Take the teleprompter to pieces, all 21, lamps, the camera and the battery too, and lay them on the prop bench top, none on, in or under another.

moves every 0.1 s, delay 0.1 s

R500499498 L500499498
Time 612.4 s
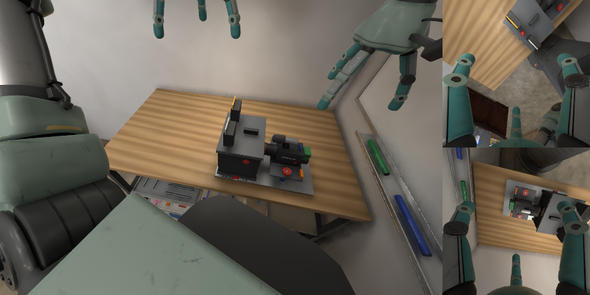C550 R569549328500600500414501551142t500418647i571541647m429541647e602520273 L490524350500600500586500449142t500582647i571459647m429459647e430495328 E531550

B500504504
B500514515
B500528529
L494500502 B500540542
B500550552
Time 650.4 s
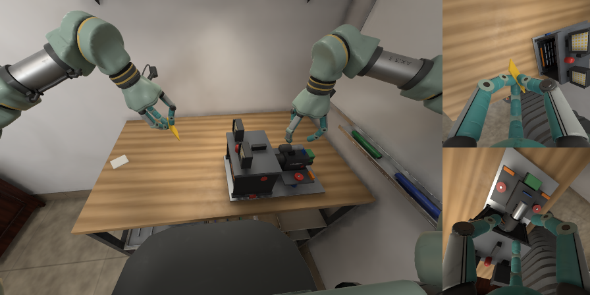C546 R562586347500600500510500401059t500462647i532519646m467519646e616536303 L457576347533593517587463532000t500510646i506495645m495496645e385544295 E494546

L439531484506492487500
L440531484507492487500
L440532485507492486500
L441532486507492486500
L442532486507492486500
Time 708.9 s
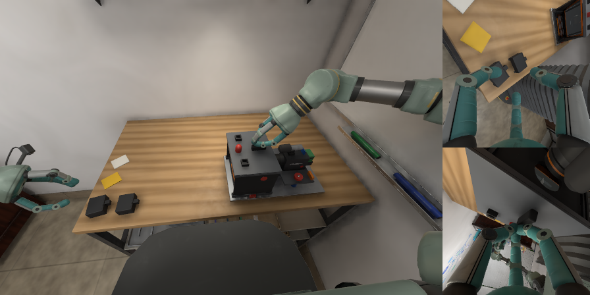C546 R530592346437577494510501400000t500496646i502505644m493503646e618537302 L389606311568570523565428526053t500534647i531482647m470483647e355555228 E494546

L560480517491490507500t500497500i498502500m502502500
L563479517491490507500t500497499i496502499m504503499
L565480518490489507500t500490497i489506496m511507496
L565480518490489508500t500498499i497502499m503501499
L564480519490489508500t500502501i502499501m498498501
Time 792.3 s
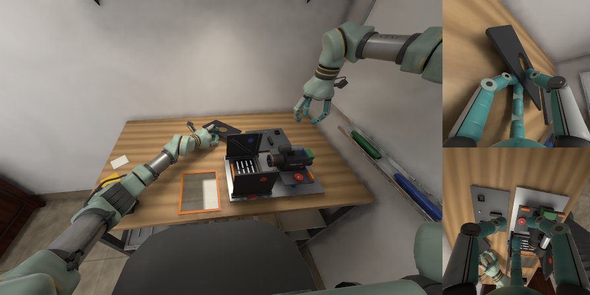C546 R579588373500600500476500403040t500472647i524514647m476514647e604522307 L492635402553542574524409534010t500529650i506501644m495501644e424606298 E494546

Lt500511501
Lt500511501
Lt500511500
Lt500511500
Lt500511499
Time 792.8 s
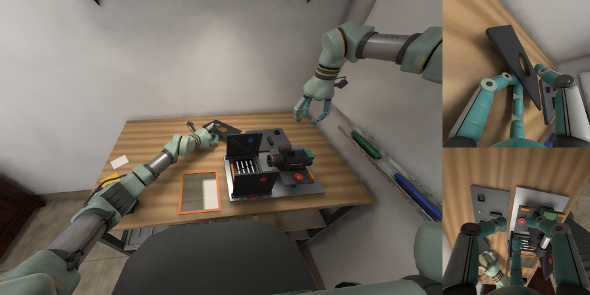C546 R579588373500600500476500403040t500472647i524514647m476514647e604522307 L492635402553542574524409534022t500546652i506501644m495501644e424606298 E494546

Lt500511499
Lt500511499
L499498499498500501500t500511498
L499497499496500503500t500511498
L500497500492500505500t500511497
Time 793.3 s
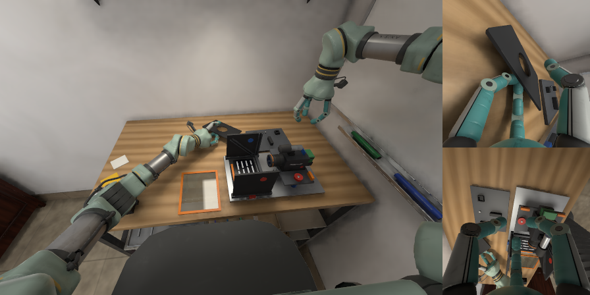C546 R579588373500600500476500403040t500472647i524514647m476514647e604522307 L492635402553542574525409534034t500564650i506501644m495501644e424606298 E494546

L501496500489500508500t500510497
L502497500486500510500t500508498
L501497500485500511500
L501498500484500512500t500503499
L500498500484500512500t500503499
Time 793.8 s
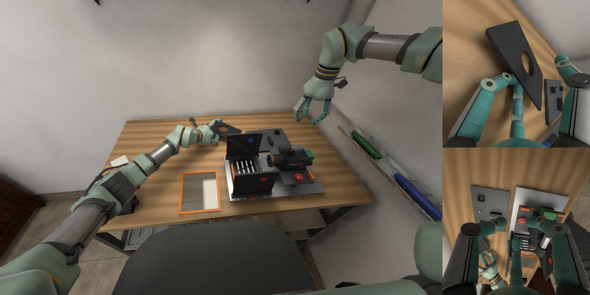C546 R579588373500600500476500403040t500472647i524514647m476514647e604522307 L493635402548557567533418546044t500578647i506501644m495501644e426598304 E494546

L500497500484501512500t500503499
L500497500484500512500t500502500
L499497500484500511500t500502500
L499498498485500511500t500501500
L496497495487500509500
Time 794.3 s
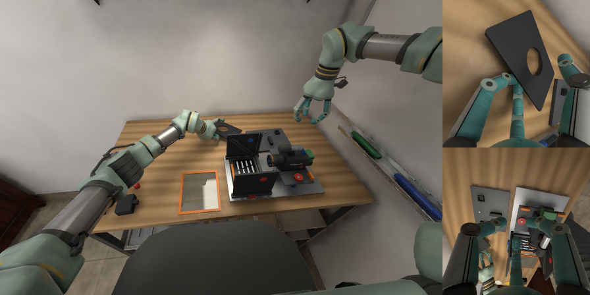C546 R579588373500600500476500403040t500472647i524514647m476514647e604522307 L493636403537577552545436562046t500582646i506501644m495501644e434586312 E494546

L494497492489500508500
L492497489492500506500
L491498488493500505500
L493498489495500504500
L494498491496500503500
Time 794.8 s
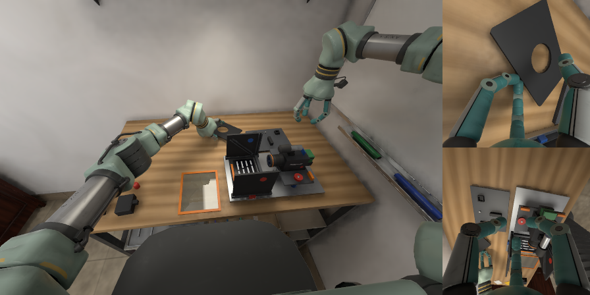C546 R578588373500600500476500403040t500472647i524514647m476514647e604522307 L491636400529587540551450570047t500583646i506501644m495502644e439578314 E494546

hold
hold
hold
hold
L498496497t500480501i514487502m485487502
L497493495t500476501
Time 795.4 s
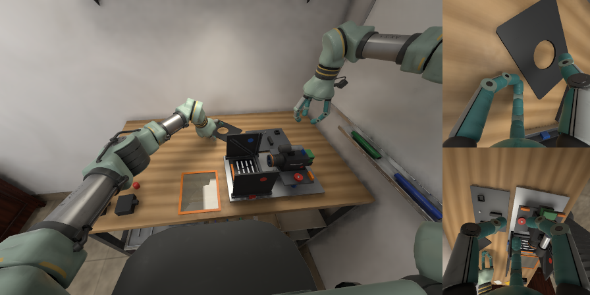C546 R578588373500600500476500403040t500472647i524514647m476514647e604522307 L489636398527589537552454572047t500583646i506501644m495502644e439577315 E494546

L494487493t500478500
L492481490t500484499
L490474486t500486500
L488470482500499500500t500488500
L487466477498497501500t500488500
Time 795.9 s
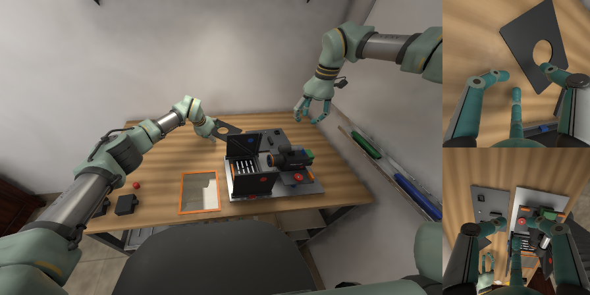C546 R578588373500600500476500403040t500472647i524514647m476514647e604522307 L487631396526589537552454572048t500550647i520489646m480489646e433575315 E494546

L488463473497495501500t500488499
L490458467495492502500t500488500
L493455462494489502500t500488500
L495451458493486503500t500489500
L497449456492485503500t500499499i497502499m503501499
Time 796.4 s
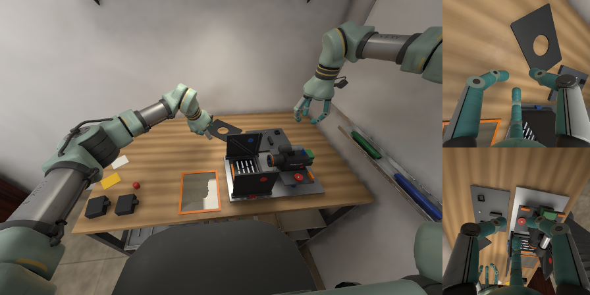C546 R579588373500600500476500403040t500472647i524514647m476514647e604522307 L484617386522591536547458577035t500531647i520489646m480489646e421568314 E494546

L497449454491484504500t500497498i492504497m508504497
L497450453491484504500t500499500i499500500m501500500
L500453454491484504500t500494500i497502499m503502499
L506457455491484503500t500491498i494504497m507504497
L516465454490485503500t500499501i504498502m496498502
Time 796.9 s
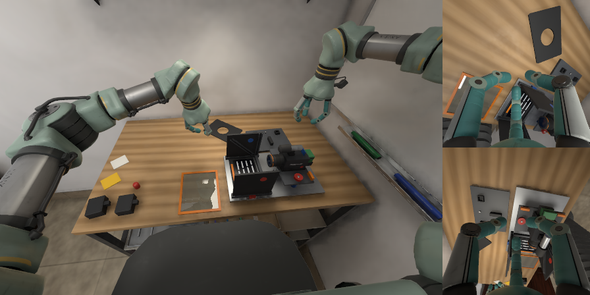C546 R579588373500600500476500403040t500472647i524514647m476514647e604522307 L482598369511595530532468589025t500525646i516491645m484491645e417552314 E494546

L527473453490486502500t500501501m494497502
L536481452490487502500
L541486452490487501500
L544488452491488501500i501499500
L546489453491488501500
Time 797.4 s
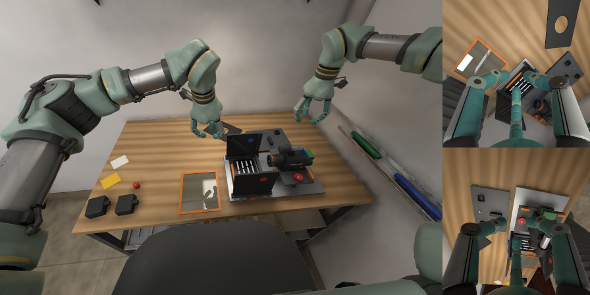C546 R579588373500600500476500403040t500472647i524514647m476514647e604522307 L492588351504598519514480597029t500523646i520489647m481489646e425543316 E494546

L547491454491488501500e546499506
L546493456491488500500
L544497458491489500500
L541501460491490500500
L537505464493491500500
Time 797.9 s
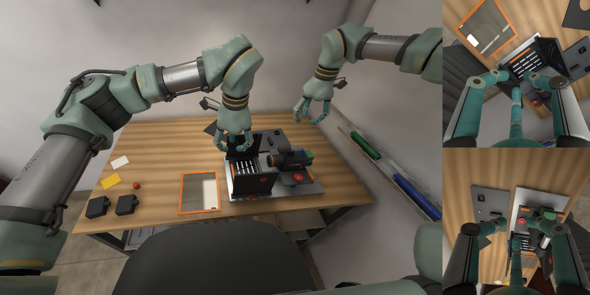C546 R578588373500600500476500403040t500472647i524514647m476514647e604522307 L510586334501600508498492600030t500523646i520488647m480489646e442542318 E494546

L533508470495493500500
L528512476497496500500
L524515482498498500500
L519517486
L515516490
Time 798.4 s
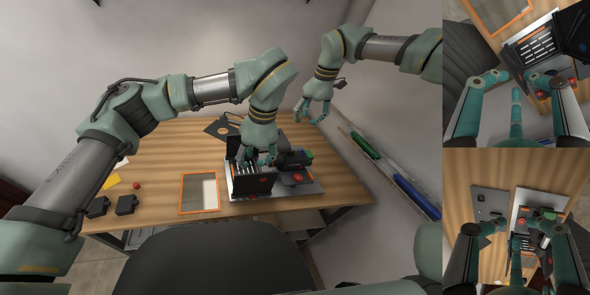C546 R579590373500600500476500403040t500472647i524514647m476514647e604524308 L523592323500600501490499599030t500523646i520488647m480489646e455547318 E494546

L510513493
L506509495
L503505497
hold
hold
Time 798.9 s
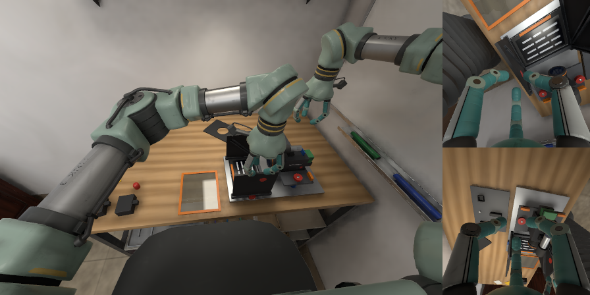C546 R578589373500600500476500403040t500472647i524514647m476514647e604522308 L528595320500600500489500599030t500523646i520488647m480489646e459550318 E494546

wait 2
L499500498
L499502498
L499505498
L499508499
L499509499
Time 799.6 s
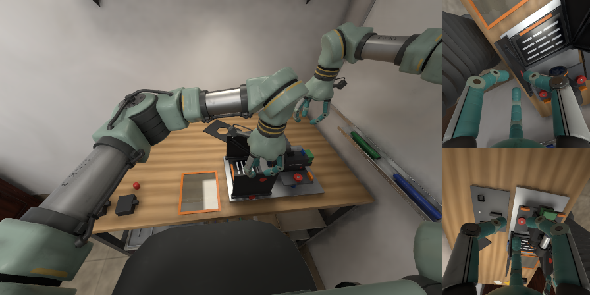C546 R579590373500600500476500403040t500472647i524514647m476514647e604524308 L528598320500600500490500599030t500523646i520488647m480489646e459552318 E494546

L499510499
L499510499
L500511498
L500509498
L499507498
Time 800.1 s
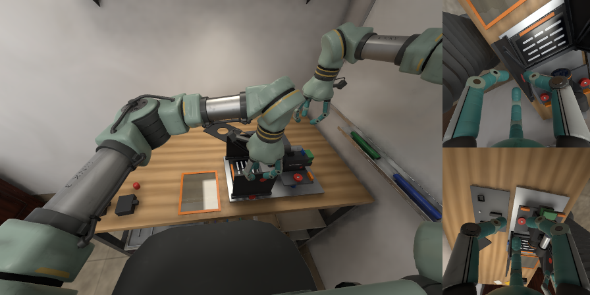C546 R578589373500600500476500403040t500472647i524514647m476514647e604522308 L528600320500600500490500599030t500523646i520488647m480489646e459554318 E494546

hold
L499501499
hold
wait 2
Lt500497500i496502500m503502500
Lt500496500i495503500m504502500
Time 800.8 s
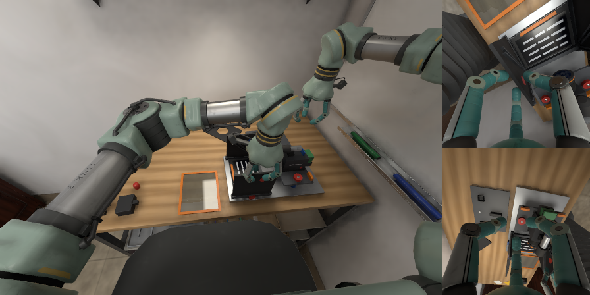C546 R579590373500600500476500403040t500472647i524514647m476514647e604524308 L528604320500600500490500599030t500523646i520488647m480489646e459557318 E494546

Lt500496500m504502500
Lt500496500i495503500m504502500
Lt500496500i495503500m504502500
Lt500496500i495503499m504502500
Lt500496500i495503499m504502500
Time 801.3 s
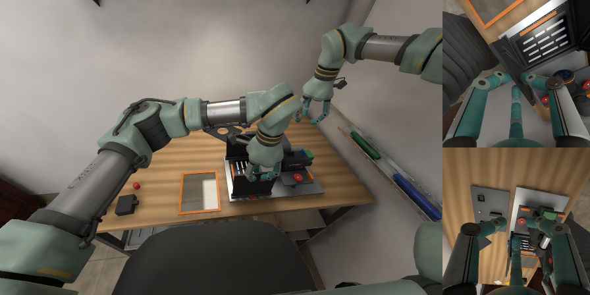C546 R579590373500600500476500403040t500472647i524514647m476514647e604524308 L528604320500600500490500599016t500517646i513492647m485492647e459557318 E494546

Lt500496500i495503500m504502500
Lt500500501i498501500m504502500
Lt500501500i501500500m504503500
Lm505503500
Lm505503499
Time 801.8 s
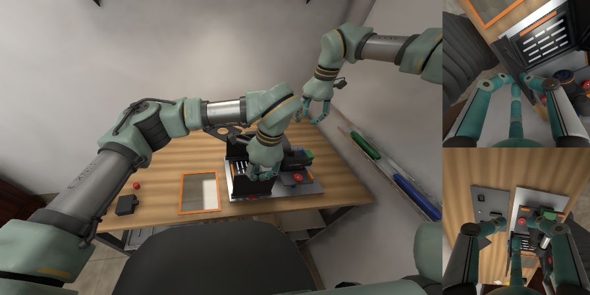C546 R579590373500600500476500403040t500472647i524514647m476514647e604524308 L528604320500600500490500599009t500514647i510494647m490494647e459557318 E494546

Lt500498499i498501499m502502498
Lt500490495i488507493m511507492
Lt500482491i479512486m519512485
Lt500478488i476514482m524515480
Li478513483
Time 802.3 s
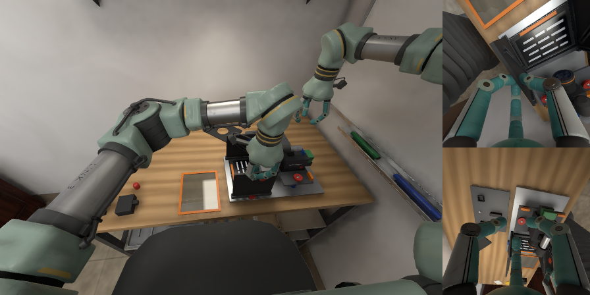C546 R578589373500600500476500403040t500472647i524514647m476514647e604522308 L528603320500600500489500599002t500513646i506496645m495496645e459555318 E494546

Lt500481488i478514482
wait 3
L499497499
L499495499
L499494499
L499493499
L499492499
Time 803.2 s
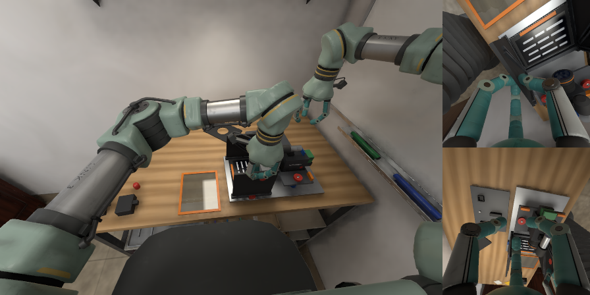C546 R578589373500600500476500403040t500472647i524514647m476514647e604522307 L528602320500600500489500599001t500512645i506496645m495496645e459555318 E494546

L499492499
L499492499
L499493499
L499493499
L499493499
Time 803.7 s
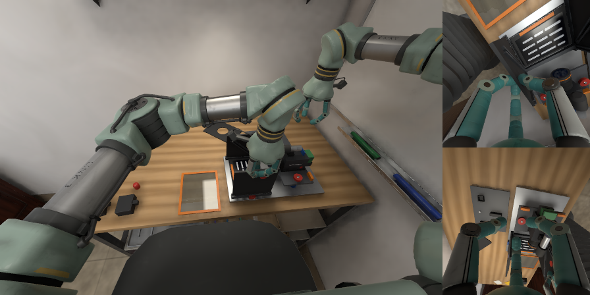C546 R578589373500600500476500403040t500472647i524514647m476514647e604522307 L528600320500600500490500599001t500512645i506496645m495496645e459553318 E494546

L499493499e501501500
L499493499
L499493499
L499493499
L499494498
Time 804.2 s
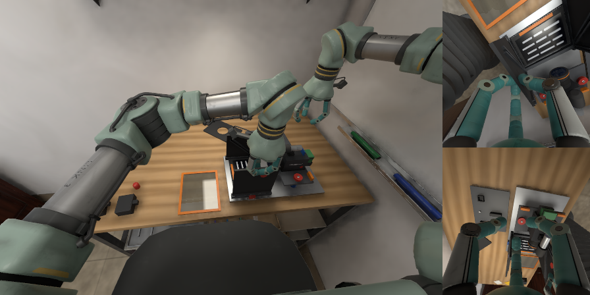C546 R578588373500600500476500403040t500472647i524514647m476514647e604522307 L528597320500600500490500599001t500512645i506496645m495496645e459552318 E494546

hold
L499497498
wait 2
L496497499
L493496499
L486493498501500500500
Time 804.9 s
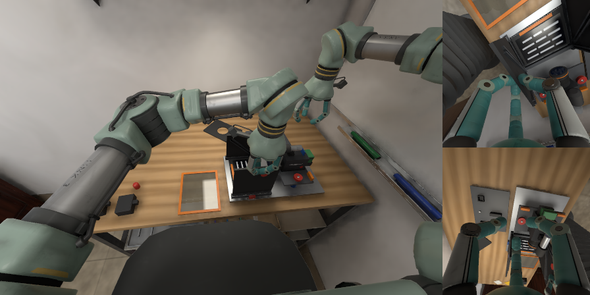C546 R578588373500600500476500403040t500472647i524514647m476514647e604522307 L528596320500600500490500599001t500512645i506496645m495496645e459551317 E494546

L479491496501501500500
L473488495502501500500
L469486494502502500500
L465484495502502500500
L462482496503503500500
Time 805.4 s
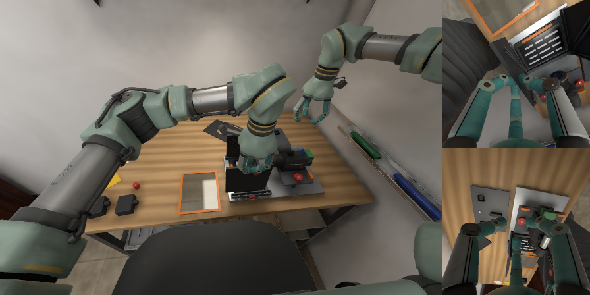C546 R578588373500600500476500403040t500472647i524514647m476514647e604522307 L521593319500600502490498600001t500512645i506496645m495496645e452549318 E494546

L458483499504504500500
L454485502506505500500
L450489505508506500500
L448491508510507500500
L446493510511509499500e443497489
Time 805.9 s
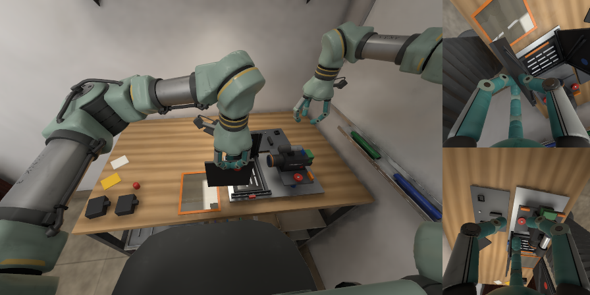C546 R578588373500600500476500403040t500472647i524514647m476514647e604522307 L505588320501600508496492600001t500512645i506496645m495496645e436545318 E494546

L444493511511509499500
L443492513512509499500
L443491515512509500500t500481489
L443492516512509500500
L443495516512509500500
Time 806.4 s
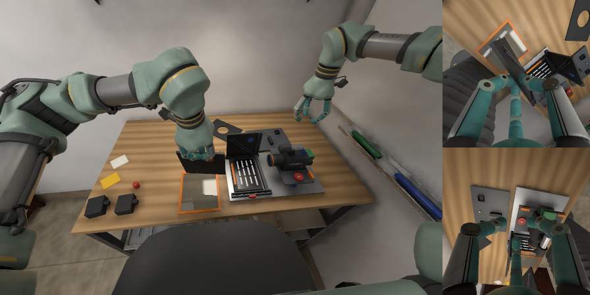C546 R578587373500600500476500403040t500472647i524514647m476514647e604522307 L484585325504597523507477597001t500512645i506496645m495496645e413542312 E494546

L442497517512509499500
L443499519512509499500
L447501523513509498500
L454505527513509497500
L462509533514508496500
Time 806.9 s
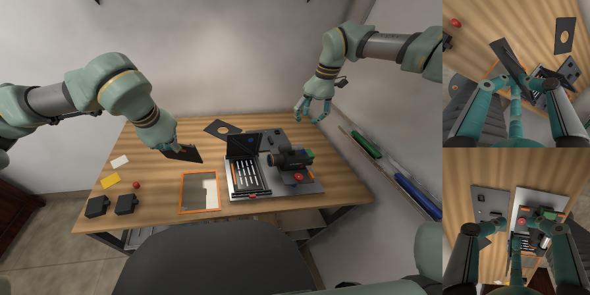C546 R579587373500600500476500403040t500472647i524514647m476514647e604522307 L462584333509592537518462591001t500512645i506496645m495496645e390544299 E494546

L469514539515508496500
L476516545515507495500
L480517548515507494500
L481518550515507494500
L480519551515507494500
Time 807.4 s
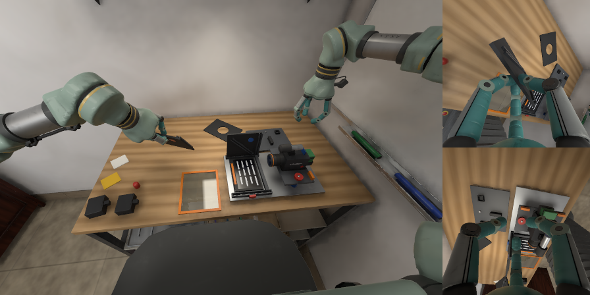C546 R579587373500600500476500403040t500472647i524514647m476514647e605522308 L451589349519583552525445580001t500512645i506496645m495496645e378556289 E494546

L481520551516507494500
L482521551516507494500
L483521551516507493500
L483520551516507493500
L483520551515507493500
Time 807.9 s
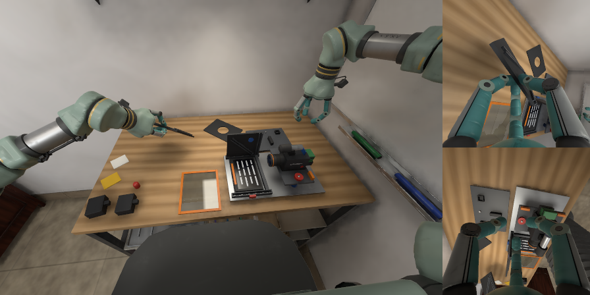C546 R579587373500600500476500403040t500472647i524514647m476514647e605522307 L444597370531570565527429565001t500512645i506496645m495496645e376569284 E494546

L483519551515507494500
L482520548515507494500
L483521544514506494500
L487523537512504494500
L493526529510503495500
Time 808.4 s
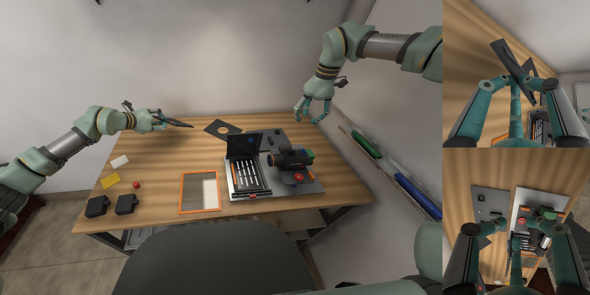C546 R579587373500600500476500403040t500472647i524514647m476514647e605522307 L438605389543554572526416547001t500512645i506496645m495496645e380580284 E494546

L498529520508501496500
L502530512506501497500
L502529506505500498500
L502526503
L502520501
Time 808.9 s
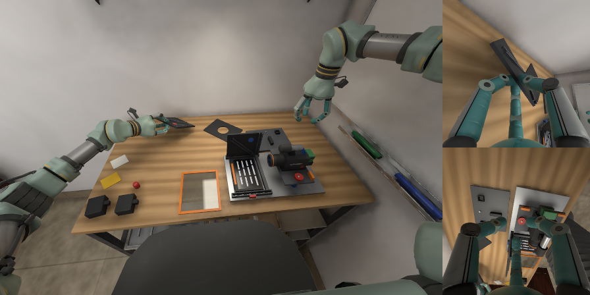C546 R579587373500600500476500403040t500472647i524514647m476514647e605522307 L436616398547544576523410538001t500512646i506496645m495496645e386589286 E494546

L502514500502500499500
hold
hold
hold
L500498499
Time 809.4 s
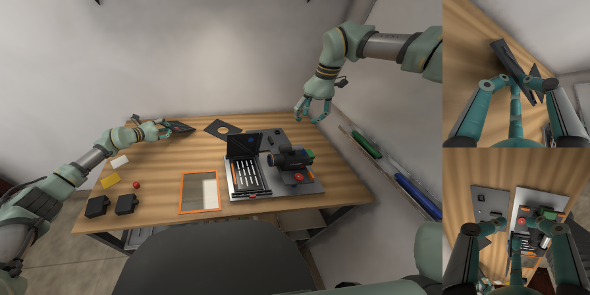C546 R579587373500600500476500403040t500472647i524514647m476514647e605522307 L437623399548542577522409536001t500512645i506496645m495496645e388593286 E494546

hold
hold
L500500499t500482490i480513484m521514483
L500502499t500485492i483511487m518512486
L500505498t500486493i485510489m516511488
